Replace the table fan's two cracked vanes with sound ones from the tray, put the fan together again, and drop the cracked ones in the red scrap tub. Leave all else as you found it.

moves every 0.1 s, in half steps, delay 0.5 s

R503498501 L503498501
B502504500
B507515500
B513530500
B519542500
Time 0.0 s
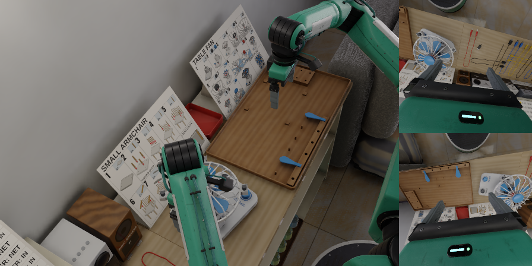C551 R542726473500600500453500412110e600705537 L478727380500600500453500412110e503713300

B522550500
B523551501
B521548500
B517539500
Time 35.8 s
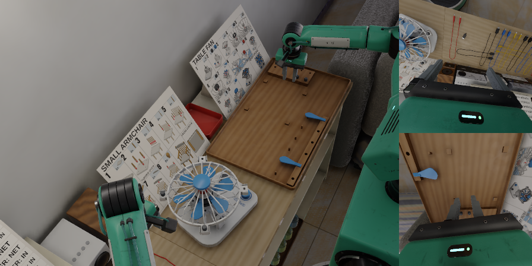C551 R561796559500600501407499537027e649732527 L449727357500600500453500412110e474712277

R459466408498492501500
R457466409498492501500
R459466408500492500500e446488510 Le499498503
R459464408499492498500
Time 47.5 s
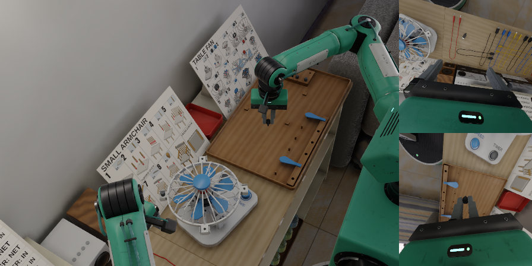C551 R536768487500600500401500514013e620725531 L449727357500600500453500412110e474713277

R542522586502508499500
R544522585500508500500
R544524585500508500500
R547524586502508499500
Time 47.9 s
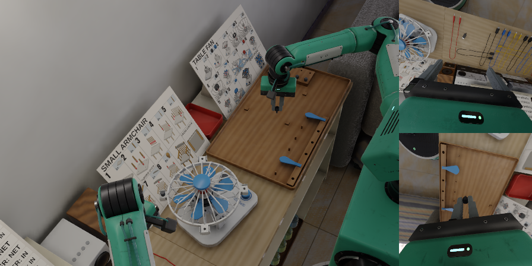C551 R544773503500600499402500519013e633726531 L449727357500600500453500412110e474712277

R545524587502508499500
R545524587501508502500
R545524587501508502500
R545524587502508499500
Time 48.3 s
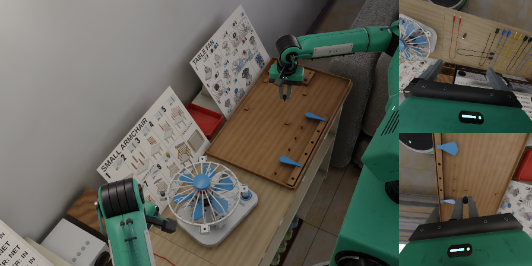C551 R554779524500600499403500525013e649729527 L449727357500600500453500412110e474712277

R543524588502508499500
R543524588502508499500
R545524587501508502500
R544524585501508502500
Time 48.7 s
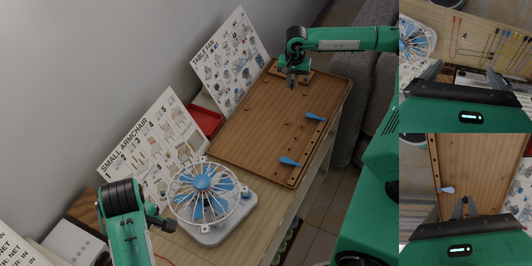C551 R564785543500600499405500531013e656730525 L449727357500600500453500412110e474712277

R544522585502508499500
R544522585502508499500
R544524585502508499500
R544524585503508501500
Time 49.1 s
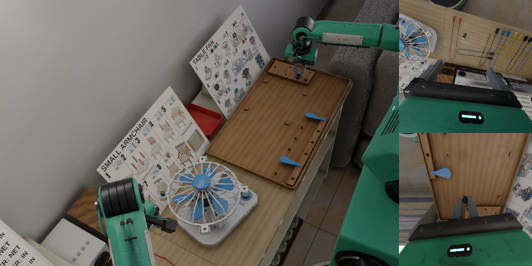C551 R573791562500600500407500537013e658731524 L449727357500600500453500412110e474712277

R542526582503508501500e466500513 Le499502503
R536538567502506499500
R526550550502504499500
R515562526
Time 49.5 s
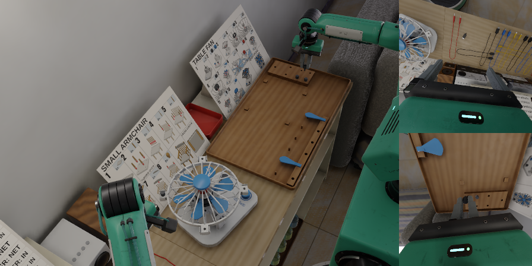C551 R582796581500600499409500542013e656732525 L449727357500600500453500412110e474712277

R507558512
R505544504
R503526501
R499510498
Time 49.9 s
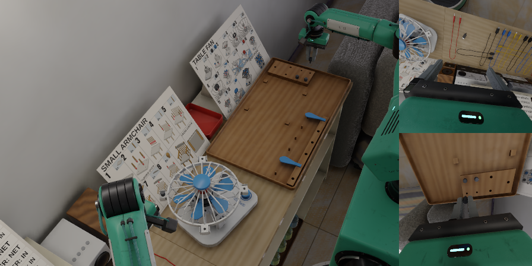C551 R591804598500600500412500547013e649733527 L449727357500600500453500412110e474713277

R501502497
hold
hold
hold
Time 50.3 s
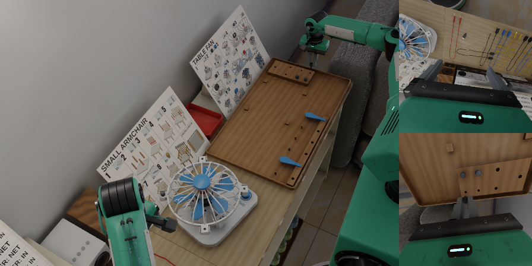C551 R593815601500600500412500547013e646735528 L449727357500600500453500412110e474713277

hold
R500496496
R497496495
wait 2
R501496497
hold
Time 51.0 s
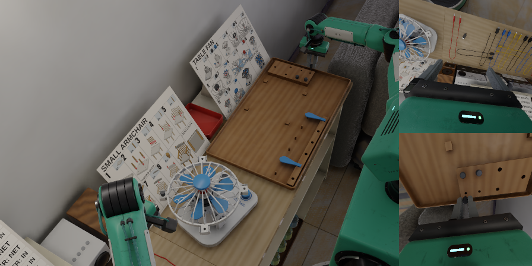C551 R592817601500600500412500547013e645735528 L449727357500600500453500412110e474713277

hold
R501500497
R501504497
R501508497
R501512497
R502514499
R502516499
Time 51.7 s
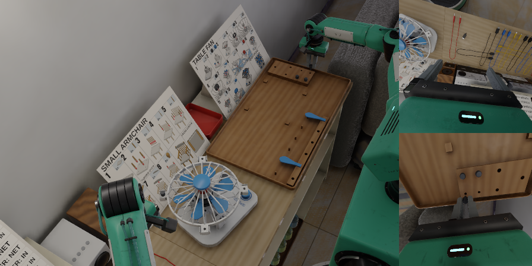C551 R592816601500600500412500547013e645735528 L449727357500600500453500412110e474713277

R501518497
R501516497
R501512497
R501508497
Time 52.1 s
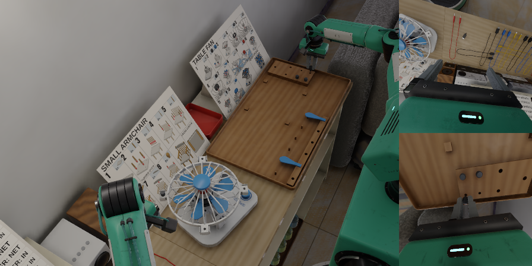C551 R592819600500600500412500547013e644736528 L449727357500600500453500412110e474713277

R501506497
hold
hold
hold
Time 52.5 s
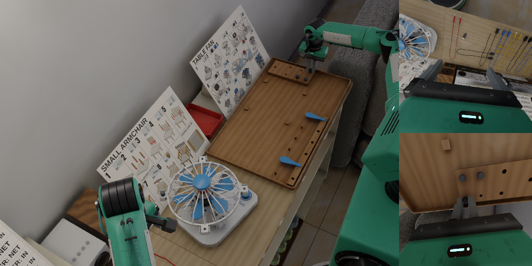C551 R592823601500600500412500547013e643737528 L449727357500600500453500412110e474713277

R502498499500500500515
R502498499500500500514
hold
hold
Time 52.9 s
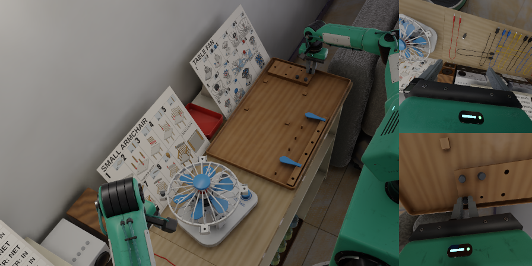C551 R592825601500600500412500547013e643738529 L449727357500600500453500412110e474713277

hold
hold
hold
R499496498
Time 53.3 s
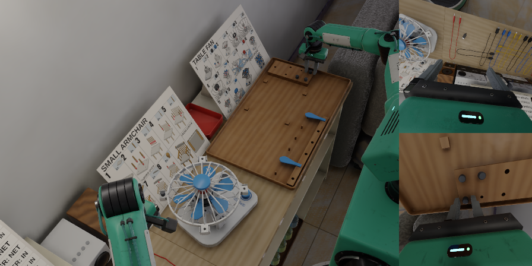C551 R592825601500600500412500547027e643738529 L449727357500600500453500412110e474713277

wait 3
R502486496
R502474496
R501456497
R498442497
R493430488500498500500
R484428477500494500500
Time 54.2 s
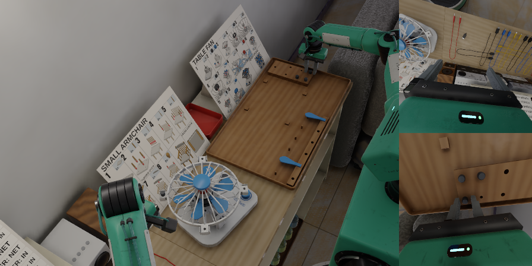C551 R592825601500600500412500547027e643738529 L449727357500600500453500412110e474713277

R466438457500486500500
R452454440500480500500
R443464429500474500500
R442468423500474500500
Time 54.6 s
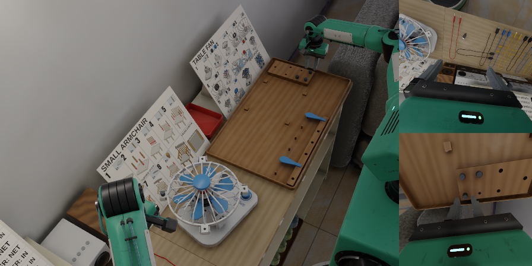C551 R592817601500600500412500547027e645736528 L449727357500600500453500412110e474713277

R441468421498474501500
R439470422498474501500
R438470423500474500500
R437470421500474500500e477492508
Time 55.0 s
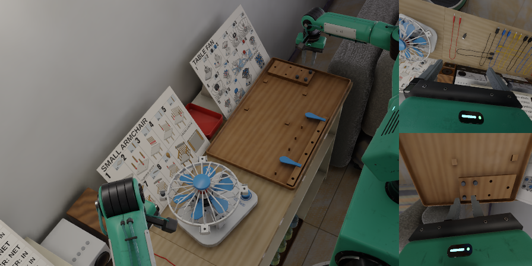C551 R584804591500600500407500537027e651733527 L449727357500600500453500412110e474713277

R438472420498474501500
R440472424498474501500
R440472424500474500500
R438468423500474500500
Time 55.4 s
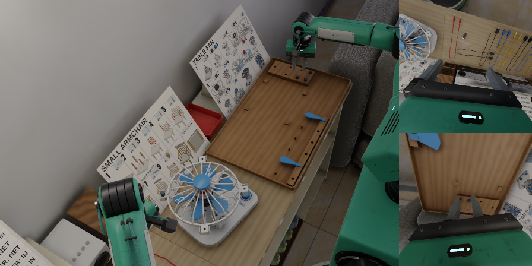C551 R571798575500600500402500518027e651732527 L449727357500600500453500412110e474713277

R438468420500474500500e453490511 Le499502503
R439470422500474500500
R438470423498472501500
R438472423498472501500
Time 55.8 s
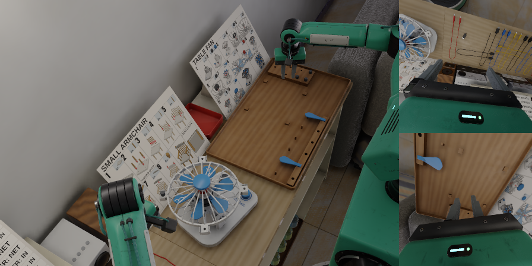C551 R558792558500600500400500498027e645731528 L449727357500600500453500412110e474712277

R440472424500474500500
R440472424500474500500
R439472422500474500500
R439472422500474500500e427484500
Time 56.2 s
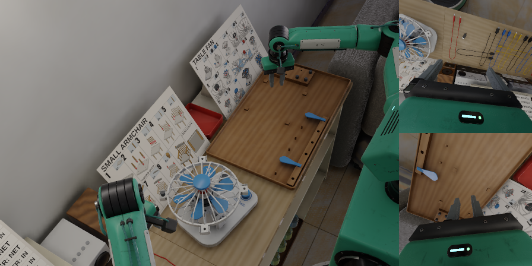C551 R544786542500600501402500479027e636729530 L449727357500600500453500412110e474712277

R440470424498474501500
R440468424498474501500
R439470425500474500500
R439470425500474500500
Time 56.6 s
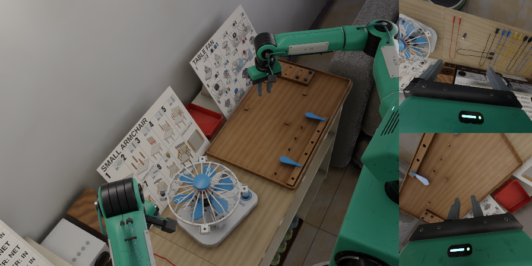C551 R531780526500600500408500460027e623728531 L449727357500600500453500412110e474712277

R440470424500474500500
R440470424500474500500e416480479
R442470423500474500500
R442470423498474501500
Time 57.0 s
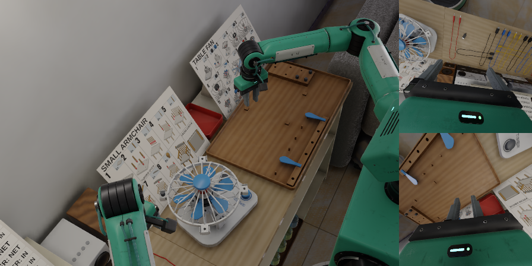C551 R518774510500600500418500443027e607725530 L449727357500600500453500412110e474712277

R441472421498474501500
R440472424500474500500
R439474425501474502500
R437480426501474502500
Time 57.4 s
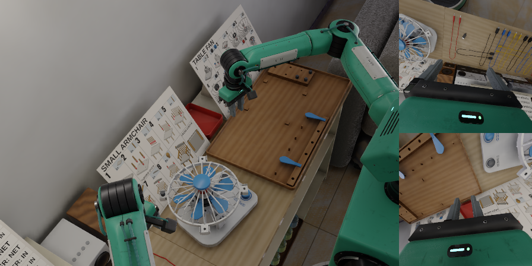C551 R505768494500600500430500429027e590721526 L449727357500600500453500412110e474712277

R435486426500474500500
R433492427500474500500e421490442
R433498427498474501500
R434500429499474503500
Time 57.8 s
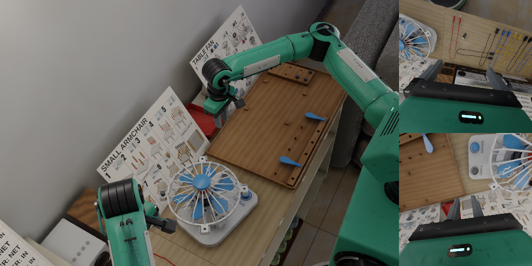C551 R492762478500600500445500416027e572718518 L449727357500600500453500412110e474712277

R434502429499474503500
R433502427501474502500
R432502428501474502500
R432500428501474502500
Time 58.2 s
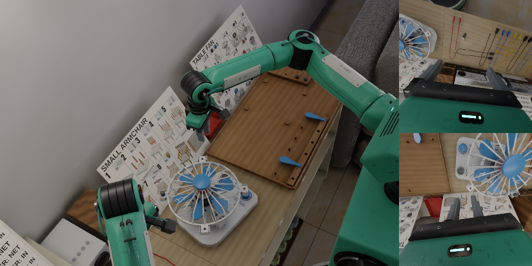C551 R477760462501600500462500407027e555716506 L449727357500600500453500412110e474712277

R433502430500472500500
R437508434498474501500
R451530450499482503500
R471550468501490502500
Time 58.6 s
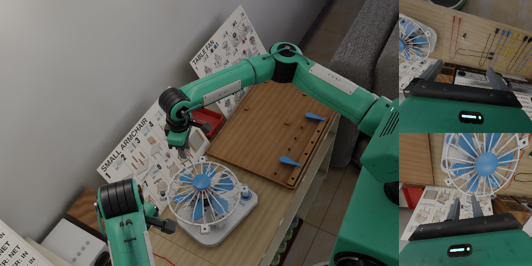C551 R464761448500600500478500402027e544717495 L449727357500600500453500412110e474712277

R489560488501494502500
R499556498
R504546502
R504528502
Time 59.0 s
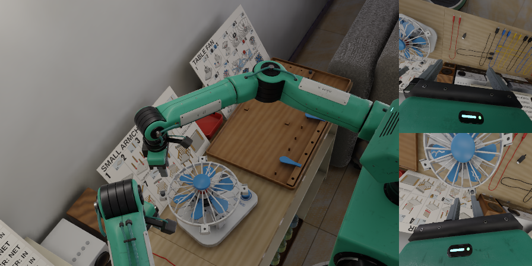C551 R449762433501600499498499400027e532717476 L449727357500600500453500412110e474712277

R503514501
hold
hold
R504496500
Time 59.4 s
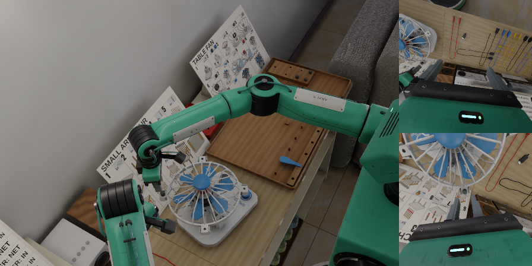C551 R445775429500600500503500400027e529724470 L449727357500600500453500412110e474712277

hold
R505502501
R504508502
R505516504
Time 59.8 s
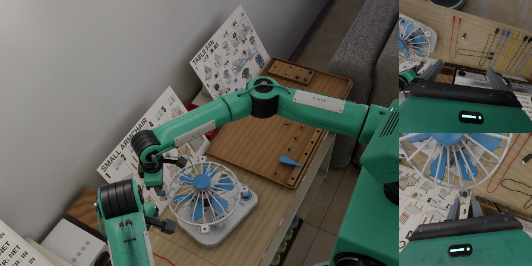C551 R445778429500600500503500400027e529725471 L449727357500600500453500412110e474712277

R505520504
R506524503
R505524501
R503518501
R503510501
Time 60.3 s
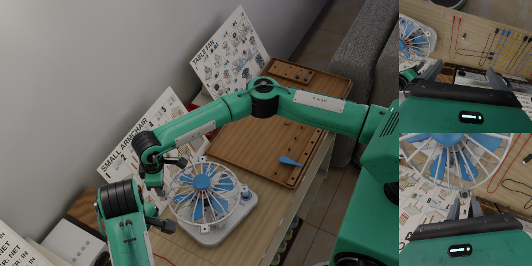C551 R445780429500600500503500400027e529726471 L449727357500600500453500412110e474712277

R503504501
hold
hold
hold
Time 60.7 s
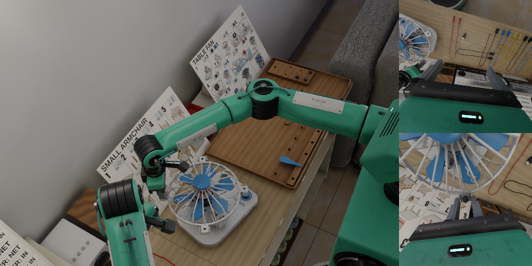C551 R445785429500600500503500400027e529729472 L449727357500600500453500412110e474712277

hold
hold
R505498504
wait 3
R504498500500500500494
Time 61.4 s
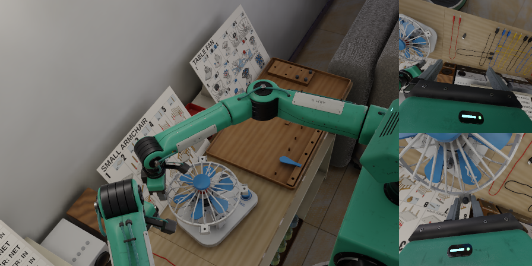C551 R445786429500600500503500400027e529729472 L449727357500600500453500412110e474712277

R503498498500500500473
R502498499
hold
hold
hold
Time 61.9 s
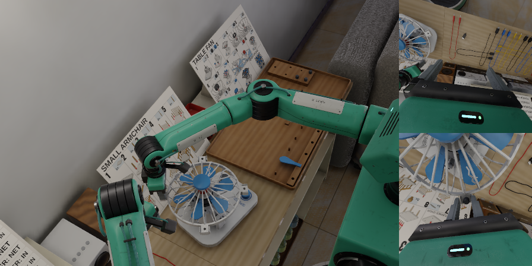C551 R446786430500600500503500400027e529729472 L449727357500600500453500412110e474712277

hold
hold
hold
hold
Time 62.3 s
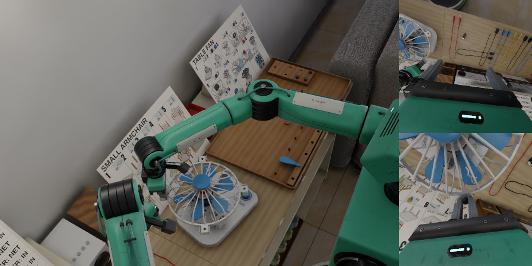C551 R446786430501600500503500400013e529729472 L449727357500600500453500412110e474712277

hold
R503496501
hold
R503494501
R503490501
R503486501
R503482501
R503478501
R503478501
R503478501
R503480501
R503480501
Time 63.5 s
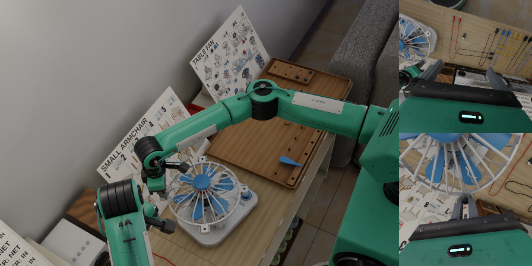C551 R446785430501600500503500400013e529729472 L449728357500600500453500412110e474712277

R504478500
R504476500
R505478501
hold
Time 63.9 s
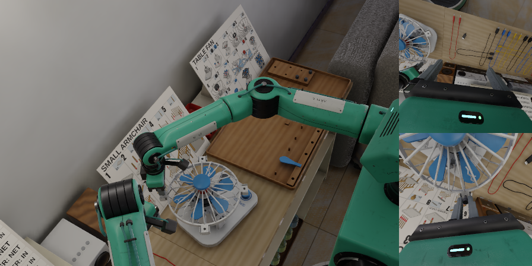C551 R446780430500600500503500400013e529727472 L449727357500600500453500412110e474712277

hold
R503498501
hold
R503496501
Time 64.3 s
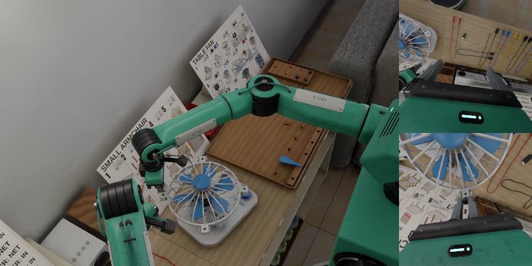C551 R446776429500600500503500400013e529724472 L449727357500600500453500412110e474712277

R503488501
R504476502
R506458503
R509444504
R516432512500502500500
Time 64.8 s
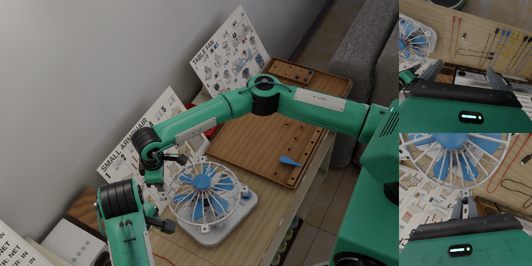C551 R446776430500600500503500400013e529724472 L449727357500600500453500412110e474712277

R526432522500506500500
R543452542500514500500
R558478561500522500500
R568494574497528499500
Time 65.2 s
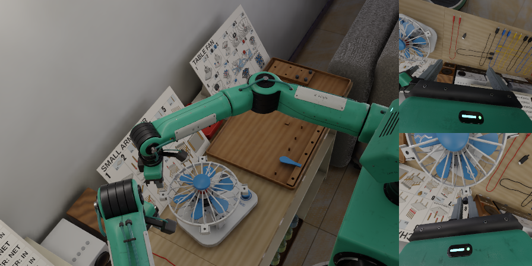C551 R446768430500600500503500400013e530720472 L449727357500600500453500412110e474712277

R571498577499530498500
R573502576499528498500
R572502574500528500500e565500574
R573502576500530500500
